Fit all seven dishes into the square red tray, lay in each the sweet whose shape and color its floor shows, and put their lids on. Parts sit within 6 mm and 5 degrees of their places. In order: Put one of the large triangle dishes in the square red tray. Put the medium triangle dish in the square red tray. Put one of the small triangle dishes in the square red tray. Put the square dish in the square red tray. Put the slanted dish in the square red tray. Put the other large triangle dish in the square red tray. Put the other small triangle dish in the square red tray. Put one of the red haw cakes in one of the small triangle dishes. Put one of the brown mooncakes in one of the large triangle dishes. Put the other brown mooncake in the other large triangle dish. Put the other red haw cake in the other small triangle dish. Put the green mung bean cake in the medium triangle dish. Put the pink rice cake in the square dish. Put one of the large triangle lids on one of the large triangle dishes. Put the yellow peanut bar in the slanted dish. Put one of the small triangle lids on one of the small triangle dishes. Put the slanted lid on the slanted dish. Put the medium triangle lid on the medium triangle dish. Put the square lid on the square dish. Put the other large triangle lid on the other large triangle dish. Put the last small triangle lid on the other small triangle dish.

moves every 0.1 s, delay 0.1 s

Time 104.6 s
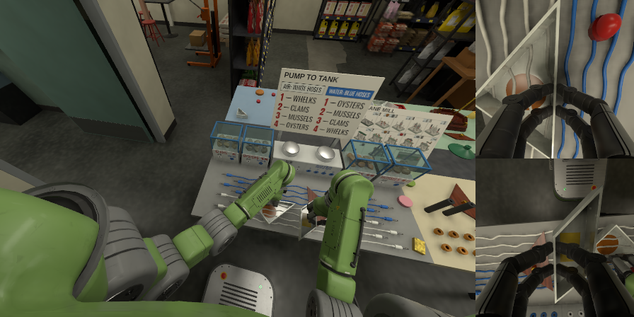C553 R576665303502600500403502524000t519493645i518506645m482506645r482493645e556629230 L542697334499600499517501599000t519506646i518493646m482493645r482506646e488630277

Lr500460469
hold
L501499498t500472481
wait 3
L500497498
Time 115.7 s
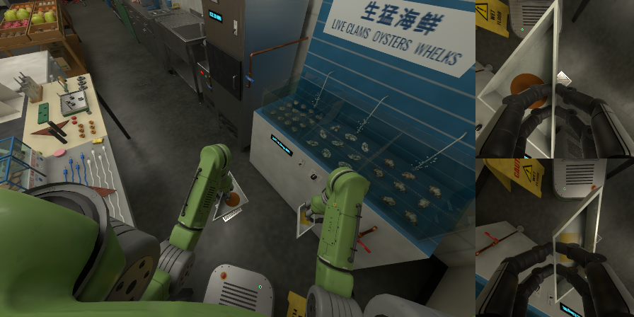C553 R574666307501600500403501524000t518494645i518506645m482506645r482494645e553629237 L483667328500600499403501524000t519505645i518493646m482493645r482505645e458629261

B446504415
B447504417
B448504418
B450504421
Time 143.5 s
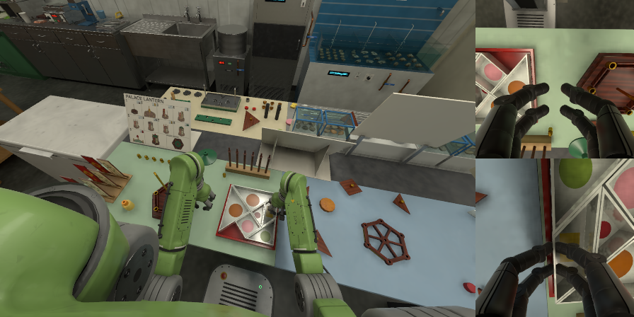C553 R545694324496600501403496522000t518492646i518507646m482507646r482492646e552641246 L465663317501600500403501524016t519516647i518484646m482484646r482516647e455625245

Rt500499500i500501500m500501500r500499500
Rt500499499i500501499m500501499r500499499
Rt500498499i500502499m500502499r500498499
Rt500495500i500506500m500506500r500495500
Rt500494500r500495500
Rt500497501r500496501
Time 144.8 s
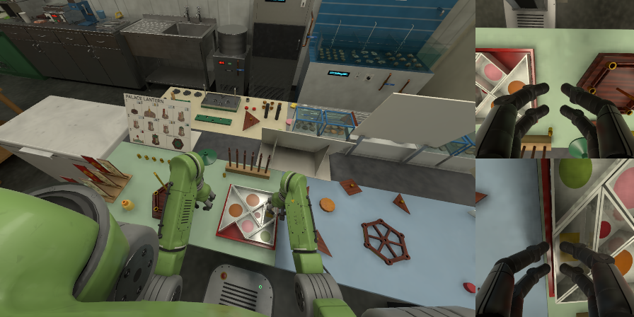C553 R545693324496600501403496522014t518485647i518515646m482515646r482485646e552641246 L465663317501600500403501524016t519516647i518484646m482484646r482516647e455625245

R500484499
R501477499
R507474497
R513473495499498500500
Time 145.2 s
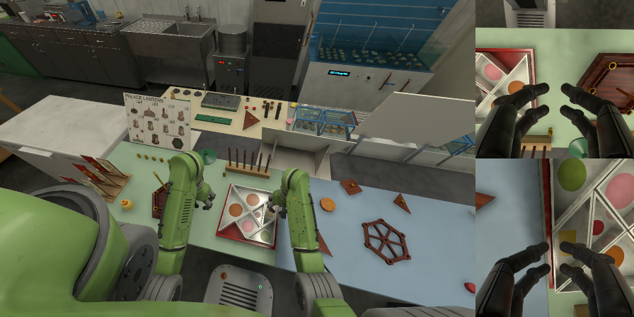C553 R546685324496600502403496522014t518485647i518515646m482515646r482485646e552638246 L465662317501600500403501524016t519516647i518484646m482484646r482516647e455625245

R514479495499492499500
R513486495500486499500
R514490495500483499500
R516491494500482499500
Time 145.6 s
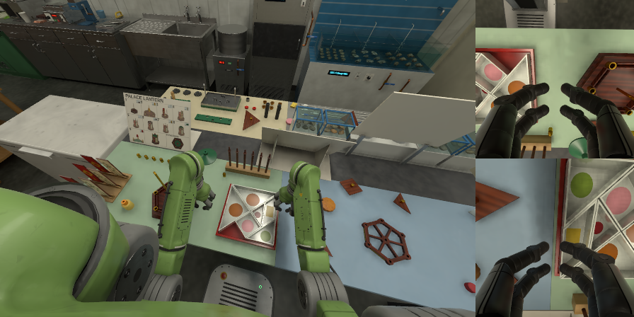C553 R551677322496600501400496509014t518485647i518515646m482515646r482485646e553635246 L465662317501600500403501524016t519516647i518484646m482484646r482516647e455625245

R518489494500482498500
R520488493500482498500
R522488493500482499500
R523488493501482499500
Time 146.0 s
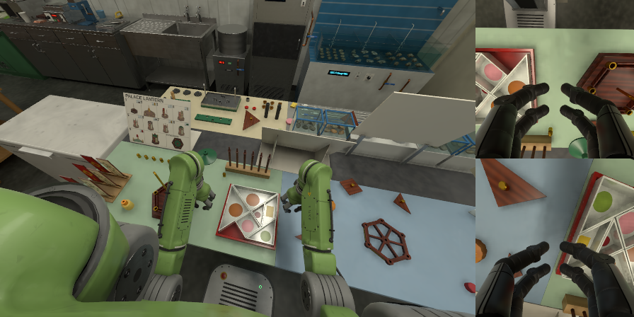C553 R559672319498600501402498482014t518485647i518515646m482515646r482485646e554631245 L465662317501600500403501524016t519516647i518484646m482484646r482516647e455625245

R522488493501482498500
R520488493500483498500
R519489493500484498500
R517491494500486499500
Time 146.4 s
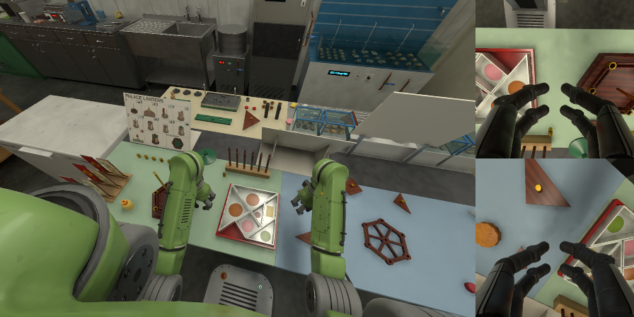C553 R568668316499600501409500458014t518485647i518515646m482515646r482485646e555627243 L465662317501600500403501524016t519516647i518484646m482484646r482516647e455625245

R513493495500490499500
R508495496500493499500
hold
R501499499
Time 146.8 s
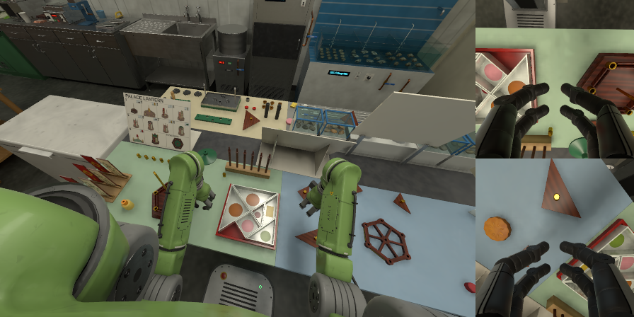C553 R573665314500600502416501446014t518485647i518515646m482515646r482485646e555625243 L465662317501600500403501524016t519516647i518484646m482484646r482516647e455625245

hold
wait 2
B500498500
B500493500
B500488500
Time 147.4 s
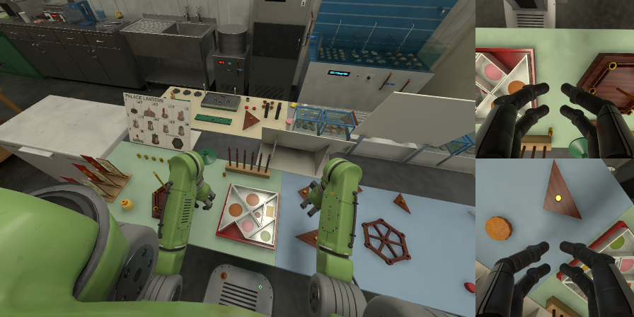C553 R573665314501600501416501446014t518485647i518515646m482515646r482485646e557625243 L465662317501600500403501524016t519516647i518484646m482484646r482516647e456625245

B501482500
B501477500
B501472500
B501468500
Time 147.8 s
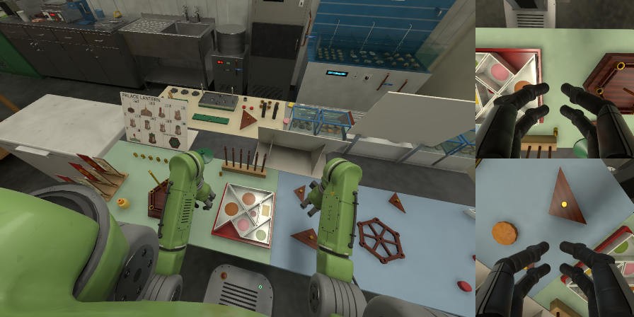C553 R574665314501600501416501446014t518485647i518515646m482515646r482485646e558625242 L465662317501600500403501524016t519516647i518484646m482484646r482516647e457625245

B501464501
B501460501
B501455500
B501451500
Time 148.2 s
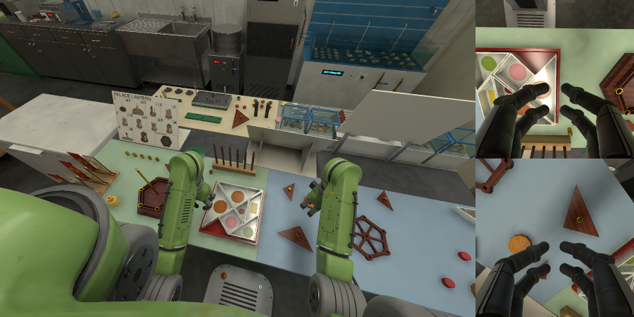C553 R573665314501600501416501446014t518485647i518515646m482515646r482485646e559625242 L465662317502600500403502524016t519516647i518484646m482484646r482516647e458625245

B501447500
B501444501
B501441501
B502439500
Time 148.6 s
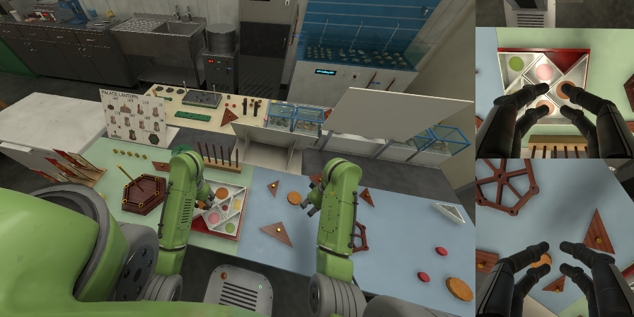C553 R573665314501600501416501446014t518485647i518515646m482515646r482485646e559625242 L465662317501600500403501524016t519516647i518484646m482484646r482516647e458625245

B502436500
B502434500
B501433501
B502431501
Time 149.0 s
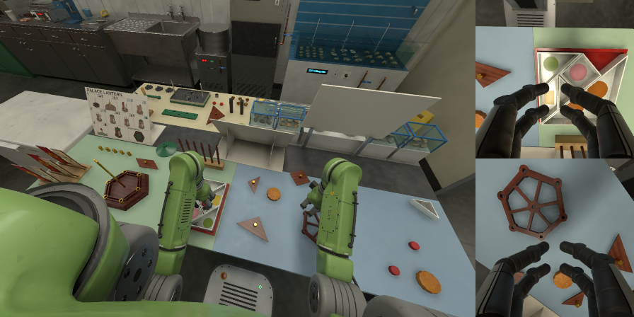C553 R573665314501600501416501446014t518485647i518515646m482515646r482485646e559625242 L465662317501600500403501524016t519516647i518484646m482484646r482516647e459625244

B502430501
B502430500
B502430500
B502430501
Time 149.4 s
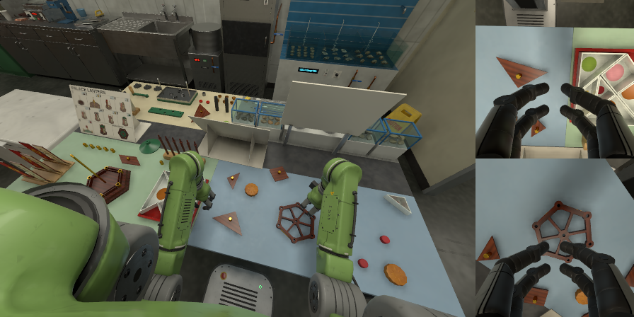C553 R573665314500600501416501446014t518485647i518515646m482515646r482485646e559625242 L464662317501600500403501524016t519516647i518484646m482484646r482516647e458625245

B502430501
B501431500
B501433500
B502435501
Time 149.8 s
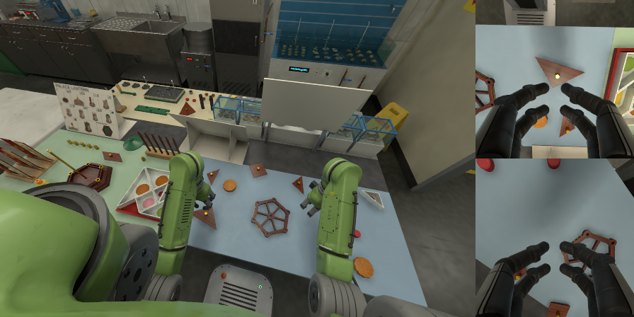C553 R573665314500600501416501446014t518485647i518515646m482515646r482485646e559625242 L464662317501600500403501524016t519516647i518484646m482484646r482516647e458625244

B502437501
B501439500
B501442500
B502445500
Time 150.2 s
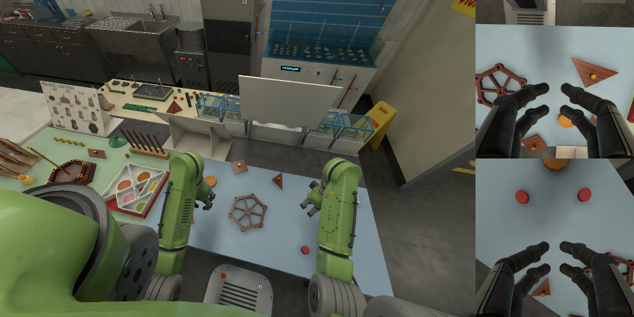C553 R573665314500600501416501446014t518485647i518515646m482515646r482485646e558625242 L464662317501600500403501524016t519516647i518484646m482484646r482516647e457625245

B502449501
B501453501
B501456500
B501460500
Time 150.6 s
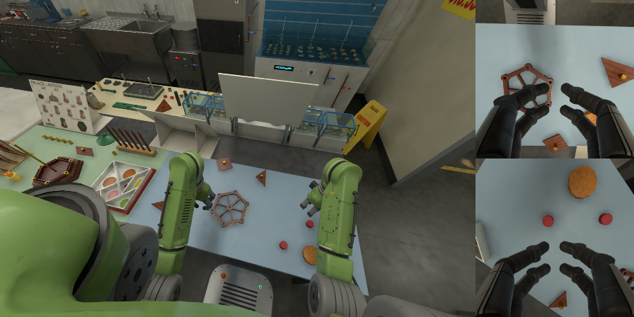C553 R573665314500600501416501446014t518485647i518515646m482515646r482485646e557625242 L464662317501600500403501524016t519516647i518484646m482484646r482516647e456625245

B501465500
B501470500
B501474500
B500479500
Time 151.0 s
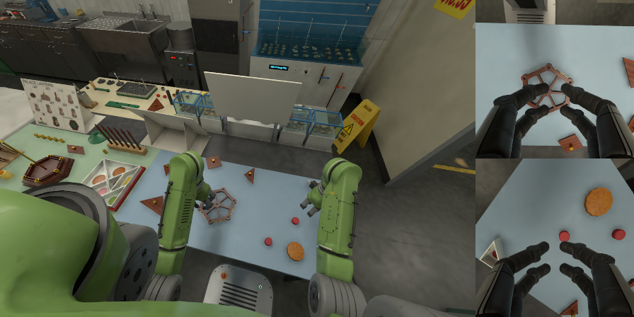C553 R573665315500600502416501446014t518485647i518515646m482515646r482485646e556625243 L464662317501600500403501524016t519516647i518484646m482484646r482516647e455625245

B500484500
B500490500
B500495501
hold
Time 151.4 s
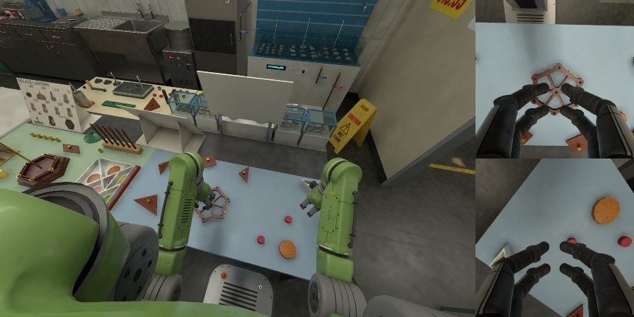C553 R573665314500600502416501446014t518485647i518515646m482515646r482485646e555625243 L464662317501600500403501524016t519516647i518484646m482484646r482516647e454625245

hold
hold
hold
hold
